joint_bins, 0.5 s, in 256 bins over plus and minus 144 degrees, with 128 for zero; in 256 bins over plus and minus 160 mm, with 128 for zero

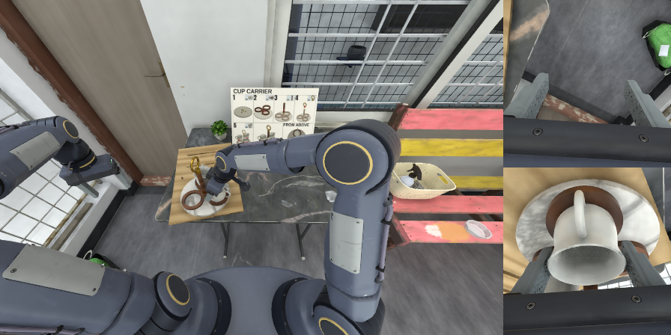R joints -40 41 1 96 -6 35 -26, 419 147 357, 14 40 -91, -94 33 0, 75. L joints 38 7 11 89 -20 75 1, 369 464 437, 0 0 -100, -43 90 0, 84. Torso joints 355. Base. Head 0 48. Camera 51 2 897, 67 0 -75, 0 -100 0

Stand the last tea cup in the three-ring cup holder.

128 127 128 128 128 129 128 194 127 128 129 128 128 127 126 208 128 128 128 128 128 128
